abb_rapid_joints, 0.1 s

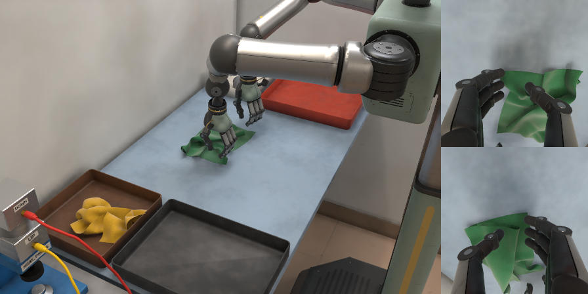R joints 93 21 -117 88 -64 4 -3, 547 -119 69, 0 0 -100, -94 33 0, 35, tips 0 -27 145, 23 25 147, 0 25 147, -23 25 147. L joints 92 15 -120 82 -61 6 -24, 561 92 54, 0 0 -100, 100 -2 0, 35, tips 0 27 145, 23 -25 146, 0 -26 146, -23 -25 146. Torso joints 785. Base. Camera -25 1227 933, 37 -74 -56, -89 -45 0
T_ROB_R: MoveAbsJ [93.1,20.9,-117.4,88.1,-63.7,3.7,-3.2], vmax, fine, tool0;
T_ROB_R: g_MoveTo 34.6;
T_ROB_R: Set_thumb [0.0,-27.1,145.2];
T_ROB_R: Set_index [23.0,24.9,146.7];
T_ROB_R: Set_middle [0.0,25.3,146.8];
T_ROB_R: Set_ring [-23.0,25.3,146.7];
T_ROB_L: MoveAbsJ [92.2,15.1,-119.7,81.9,-61.3,5.7,-23.7], vmax, fine, tool0;
T_ROB_L: g_MoveTo 35.4;
T_ROB_L: Set_thumb [0.0,27.3,144.8];
T_ROB_L: Set_index [23.0,-25.2,146.1];
T_ROB_L: Set_middle [0.0,-25.7,146.4];
T_ROB_L: Set_ring [-23.0,-25.4,146.2];
Set_torso [785.2];
Set_base [0.0,0.0,0.0];

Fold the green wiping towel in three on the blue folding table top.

T_ROB_R: MoveAbsJ [94.4,20.1,-120.7,88.1,-60.9,5.0,-9.3], vmax, fine, tool0;
T_ROB_R: g_MoveTo 35.1;
T_ROB_R: Set_thumb [0.0,-27.2,145.2];
T_ROB_R: Set_index [23.0,24.6,146.6];
T_ROB_R: Set_middle [0.0,26.2,146.0];
T_ROB_R: Set_ring [-23.0,25.7,146.8];
T_ROB_L: MoveAbsJ [92.0,15.2,-119.7,82.0,-61.1,5.5,-23.6], vmax, fine, tool0;
T_ROB_L: g_MoveTo 36.4;
T_ROB_L: Set_thumb [0.0,28.2,144.6];
T_ROB_L: Set_index [23.0,-25.3,146.0];
T_ROB_L: Set_middle [0.0,-26.3,145.9];
T_ROB_L: Set_ring [-23.0,-25.6,146.1];
Set_torso [777.8];
